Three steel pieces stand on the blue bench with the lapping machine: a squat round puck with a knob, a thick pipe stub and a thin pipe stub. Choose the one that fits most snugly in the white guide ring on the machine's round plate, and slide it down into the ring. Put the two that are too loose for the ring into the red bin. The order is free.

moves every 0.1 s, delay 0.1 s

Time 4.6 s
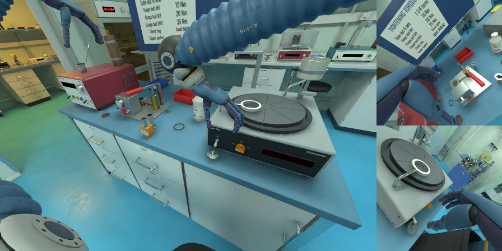C535 R511572341500600500594500466071t517532647i523617640m506618642r489612637e591488294 L390506417500600500451500413116t515527639i523389642m506389642r489389637e331531317

R492542509500512500500e501566536
R497530508500508500500t500499500
R499514504500504500500
hold
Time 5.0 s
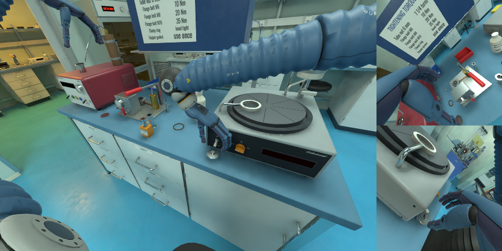C535 R508588344501600500587499452071t517532647i523617640m506618642r489612637e591506303 L390506416500600500451500413116t515527639i523389642m506389642r489389637e331531317

Rt500501500
Rt500501500
L501498499
hold
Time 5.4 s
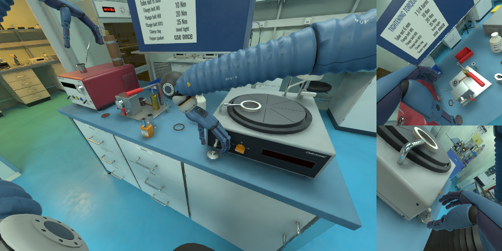C535 R508589344501600500587499451070t517532647i523617640m506618642r489612637e592507303 L390506417500600500451500413116t515527639i523389642m506389642r489389637e331531317

Rt500499500
R500502499e497510505
R500512501500500501500e501527510
R501521502e503537513
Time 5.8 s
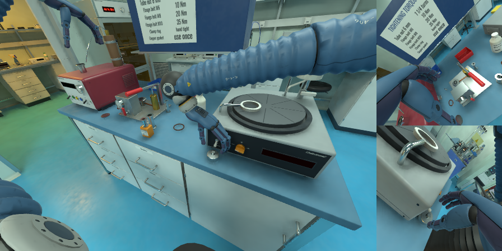C535 R508590344500600500587500451071t517531647i523617640m506618642r489612637e593510304 L390505416500600500451500413116t515527639i523389642m506389642r489389637e331531317

R501525501t500501500e499531512
R500523499
R500519497
R500513498
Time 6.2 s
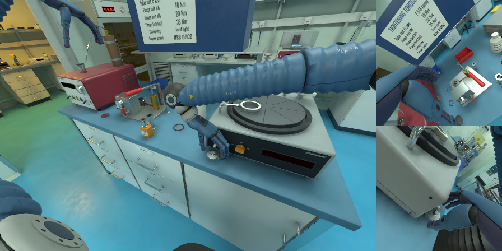C535 R508601345500600500587500451070t517532647i523617640m506618642r489612637e594520307 L390506417500600500451500413116t515527639i523389642m506389642r489389637e331532317

Rt500499500
R501500499
hold
hold
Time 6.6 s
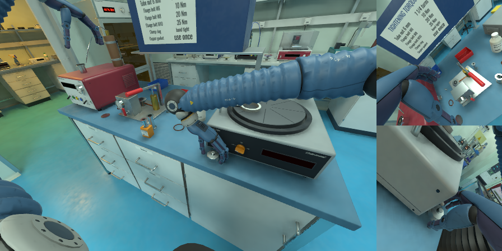C535 R508604345500600500587500451071t517531647i523617640m506618642r489612637e594521308 L390506417500600500451500413116t515527639i523389642m506389642r489389637e331532317

Rt500495501i500494502m500493500
Rt500486500i500484503m500481502
Rt500505499i502481504m500481502
Rt498508499i502481503m500481501
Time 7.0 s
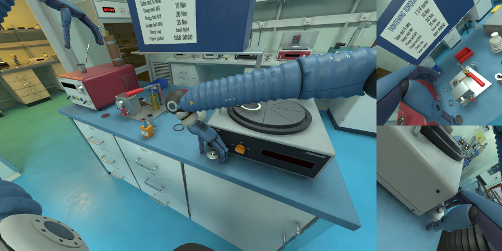C535 R508604345500600500587500451063t517524648i524602643m506601644r489612637e594521308 L390506417500600500451500413116t515527639i523389642m506389642r489389637e331532317

Rt499516499i501481501m500481499
Rt502523496i498499498m500491498
Rt504527494i498488499m500484498
Rt505533492i498482499m500482497
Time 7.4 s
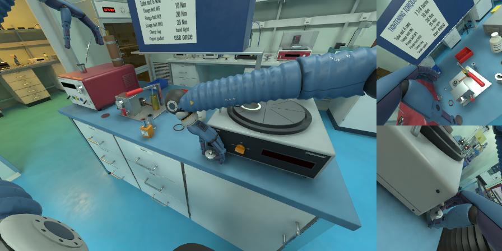C535 R508604345500600500587500451041t516538647i524594643m506593643r489612637e594521308 L390506417500600500451500413116t515527639i523389642m506389642r489389637e331532317

Rt504532490i500481499m501481497
Rt503534490i499483499
Rt502535489
Rt501535489
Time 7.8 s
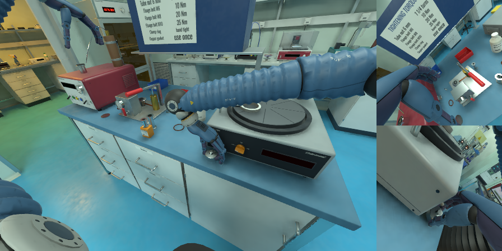C535 R508604345500600500587500451040t516537647i525591644m506591643r489612637e594521308 L390506417500600500451500413116t515527639i523389642m506389642r489389637e331532317

Rt500535489
R499496496
R497491492
R495486488
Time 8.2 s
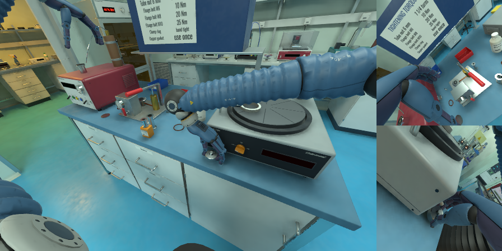C535 R508603344500600500587500451041t511537645i526592644m506593643r489612637e594520307 L390506417500600500451500413116t515527639i523389642m506389642r489389637e331532317

R494483486
R495479486
R498475487
R501469489
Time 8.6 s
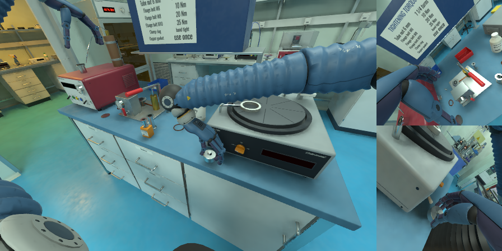C535 R506595339500600500587500451041t510537644i526592644m506593643r489612637e594516306 L390506417500600500451500413116t515527639i523389642m506389642r489389637e331532317

R503463491500498500500
R506456494500495500500e501475489
R510452496500491500500e500462483
R515450499500488499500e496445474
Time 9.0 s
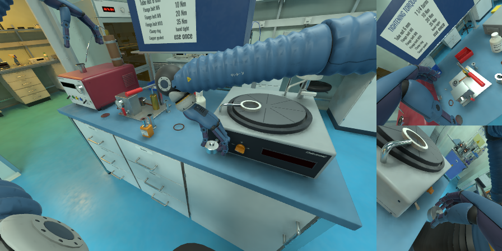C535 R508578336499600500591501458041t510537644i526592644m506593643r489612637e596503300 L390506416500600500451500413116t515527639i523389642m506389642r489389637e331531317

R518448502500486499500e492431464
R524452507500485500500e493433458
R532457515500484500500e495440456
R539465522500484500500e497453460
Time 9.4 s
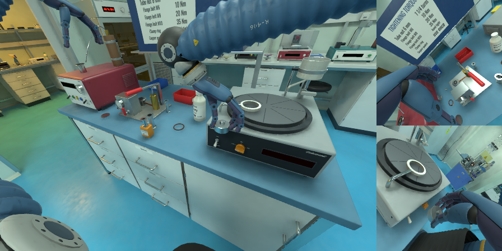C535 R518559340499600500598501478041t510537644i526592644m506593643r489612637e596476282 L390506417500600500451500413116t515527639i523389642m506389642r489389637e331531317

R543474528500483499500e507476474
R544484532501483499500e518499489
R544491534501484500500e523510497
R540496534501486500500e521514501
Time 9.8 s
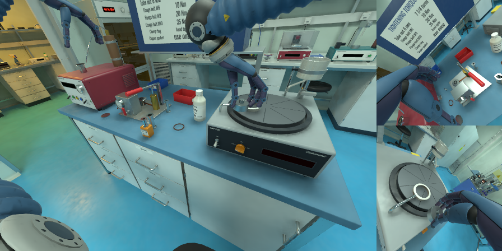C535 R536552353499600499600501502041t510537644i526592644m506593643r489612637e603471273 L390506417500600500451500413116t515527639i523389642m506389642r489389637e331531317

R535499533501488499500e516515504
R527500528501490499500e510514506
R520500520501493499500e506510506
R512499512e502507506
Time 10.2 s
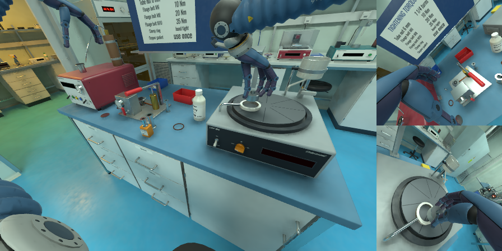C535 R548552365500600499598500517041t510537644i526592644m506593643r489612637e609475273 L390506417500600500451500413116t515527639i523389642m506389642r489389637e331531317

R505499504501499500500e498504506
hold
hold
hold
R499506500
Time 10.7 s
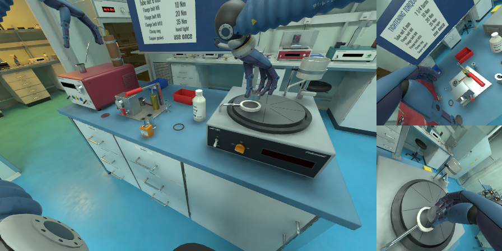C535 R549553366500600500598500518041t510537644i526592644m506593643r489612637e610476273 L390506417500600500451500413116t515527639i523389642m506389642r489389637e331532317

R498513501
R499515500
R500512499
R501509498
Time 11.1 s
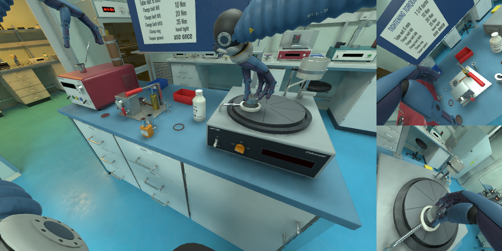C535 R549558367499600500598501518041t510537644i526592644m506593643r489612637e610479275 L390506417500600500451500413116t515527639i523389642m506389642r489389637e331531317

R501506498
R501502498
hold
hold
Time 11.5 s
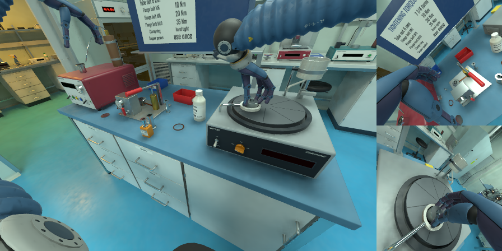C535 R549561367500600500598500518041t510537644i526592644m506593643r489612637e611480276 L390506417500600500451500413116t515527639i523389642m506389642r489389637e331532317

Rt510477501i500512500m500517500
Rt512471500i500519497m500519499
Rt515493503i499519497m499519499
R500499498t514493502i500516496m500518497
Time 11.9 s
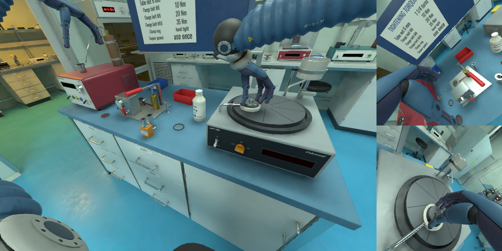C535 R549561367500600500598500518076t521517645i526606643m507608643r489612637e611480276 L390506417500600500451500413116t515527639i523389642m506389642r489389637e331532317

Rt501495502i499508499m500510499
Rt492496501m500504500
Rt488496499m500498501
Rt491491498m500497501
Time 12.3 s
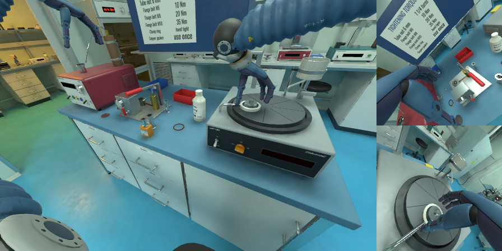C535 R549561367500600500598500518087t522516648i525617641m506619642r489612637e611480276 L390506417500600500451500413116t515527639i523389642m506389642r489389637e331532317

Rt494481497i499500500
Rt495472495
Rt496474495
Rt498483496i499500500
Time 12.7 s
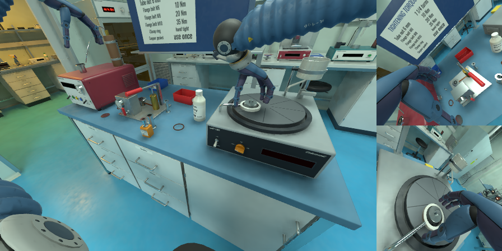C535 R549561367500600500598500518109t513494644i524617641m506617643r489612637e611480276 L390506417500600500451500413116t515527639i523389642m506389642r489389637e331531317

hold
R500494499 L506503496501497500500t500497501i500504500m500503500r500503500
R500487499 L516512492502493500500t500494502i500507500m500507500r500507500
R500479498 L525522489504488501500t500491502i500510500m500510500r500510500
